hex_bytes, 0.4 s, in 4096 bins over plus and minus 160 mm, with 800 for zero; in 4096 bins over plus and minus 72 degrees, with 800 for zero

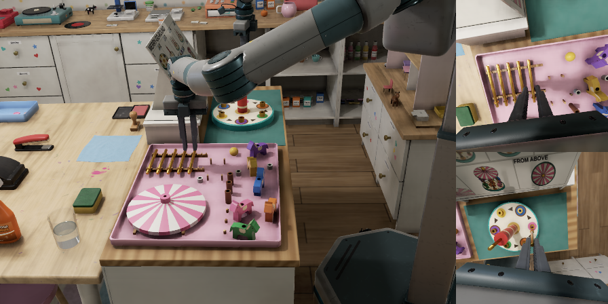R 38 614 1730, 0 100 0, 32 0 95, 9. L -156 728 1295, 0 100 0, 100 0 -7, 20. Base. Camera 1570, -3 50 86, 100 5 0

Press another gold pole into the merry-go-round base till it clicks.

89B7E78BF800800800FFB80A8079918017FE80EDCD800800800
